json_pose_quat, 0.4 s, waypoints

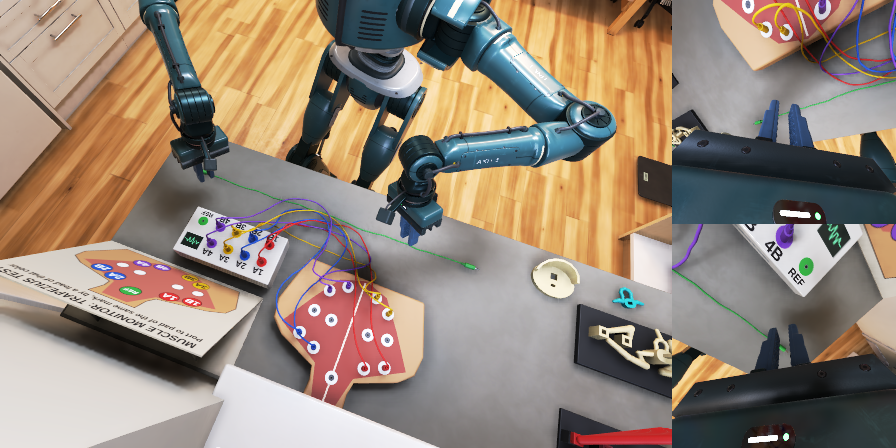R 549 -105 904, 20 -5 -98, 94 -28 20, 15. L 416 379 968, 16 28 -95, -38 -87 -32, 15. Base. Camera 747 370 1632, -36 -18 -92, -58 81 6
{"right": {"position": [0.549, -0.105, 0.904], "rotation": [0.079, 0.797, 0.595, 0.066], "gripper": 0.015}, "left": {"position": [0.416, 0.379, 0.968], "rotation": [0.156, -0.965, 0.206, -0.048], "gripper": 0.015}, "base": [0.000, 0.000, 0.000]}

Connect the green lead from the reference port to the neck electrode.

{"right": {"position": [0.527, -0.136, 0.894], "rotation": [0.186, 0.720, 0.666, -0.062]}, "left": {"position": [0.372, 0.439, 0.939], "rotation": [0.202, -0.906, 0.355, 0.109]}}
